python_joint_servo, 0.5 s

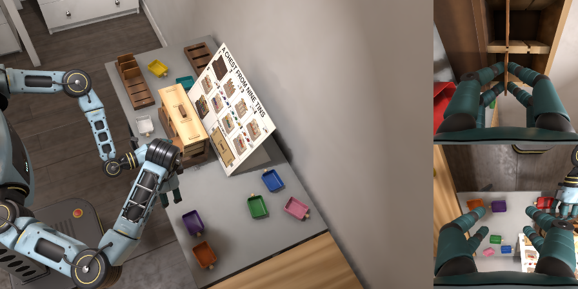R joints 102 56 -79 96 99 -110 -48, 474 -278 290, 0 0 -100, 0 100 0, 60, tips 19 -38 131, 19 38 131, -19 38 131, -19 -38 131. L joints 80 -4 -127 83 -3 -91 -54, 577 -45 104, 100 2 -5, 5 0 100, 0, tips 19 7 130, 19 -6 130, -19 -6 130, -19 7 130. Torso joints 654. Base. Camera 341 -724 1352, 27 43 -86, 91 -41 8
right.servo_j([1.778, 0.975, -1.378, 1.674, 1.733, -1.917, -0.833])
right.gripper.move(0.060)
right.move_thumb(0.019, -0.038, 0.131)
right.move_index(0.019, 0.038, 0.131)
right.move_middle(-0.019, 0.038, 0.131)
right.move_ring(-0.019, -0.038, 0.131)
left.servo_j([1.399, -0.068, -2.210, 1.441, -0.047, -1.587, -0.934])
left.gripper.move(0.000)
left.move_thumb(0.019, 0.007, 0.130)
left.move_index(0.019, -0.006, 0.130)
left.move_middle(-0.019, -0.006, 0.130)
left.move_ring(-0.019, 0.007, 0.130)
torso.move(0.654)
base.move(0.000, 0.000, 0.000)

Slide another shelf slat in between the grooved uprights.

right.servo_j([1.777, 0.975, -1.379, 1.673, 1.732, -1.916, -0.835])
left.servo_j([1.456, -0.040, -2.149, 1.368, 0.096, -1.372, -1.007])
left.move_thumb(0.019, -0.014, 0.117)
left.move_index(0.019, 0.028, 0.105)
left.move_middle(-0.019, 0.025, 0.107)
left.move_ring(-0.019, -0.025, 0.106)
